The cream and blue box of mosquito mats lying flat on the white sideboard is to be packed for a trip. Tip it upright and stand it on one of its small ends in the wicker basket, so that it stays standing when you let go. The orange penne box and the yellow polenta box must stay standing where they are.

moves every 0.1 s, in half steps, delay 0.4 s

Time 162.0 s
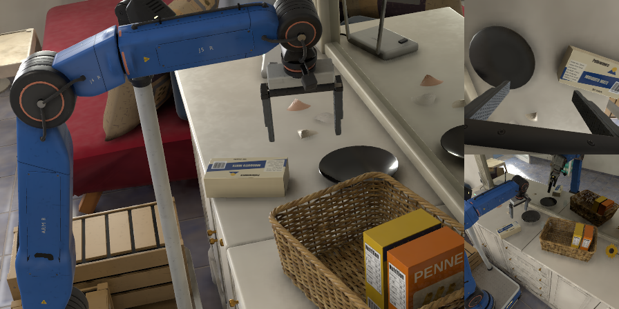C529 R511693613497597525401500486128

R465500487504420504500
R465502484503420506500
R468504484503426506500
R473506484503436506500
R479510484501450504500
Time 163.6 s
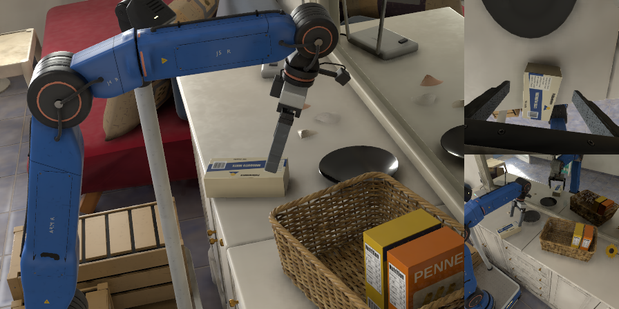C529 R496697604466594506483500402128

R490552501
R493538501500500497500
R494522503
R496512501
hold
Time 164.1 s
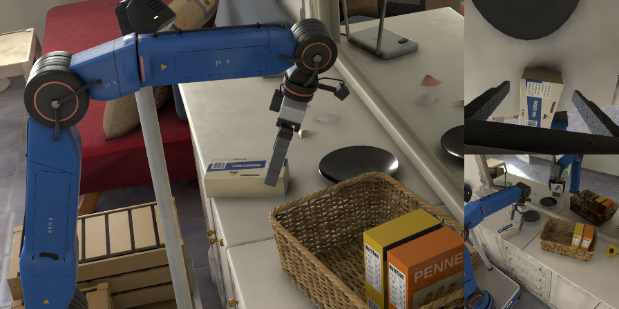C529 R494708604466594506483500402128

R499500501
hold
hold
hold
hold
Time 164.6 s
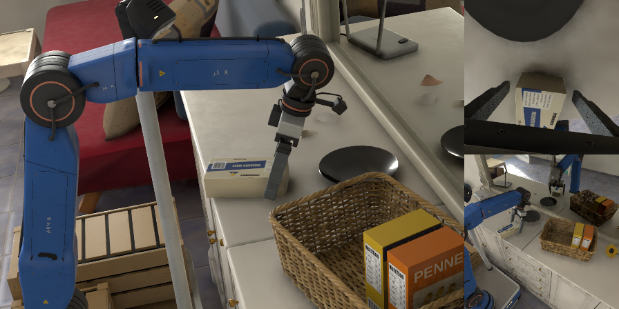C529 R494713604467594506483500402128

hold
R497494503
hold
R497494503
hold
hold
R499496501500500500460
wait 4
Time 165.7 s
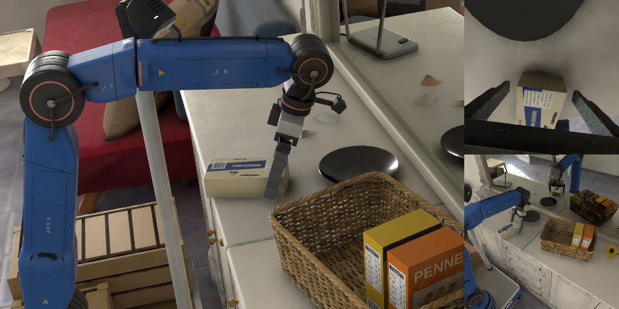C529 R493712604467594506483500402128

hold
R499498501500500500497
hold
R499498501500500500497
hold
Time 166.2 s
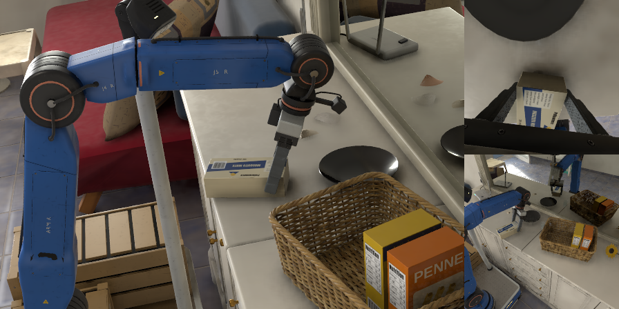C529 R493712604467594506483500402088

R497492500
R497474500
R499452496499500499500
R504432487496504493500
R507424479493508487500
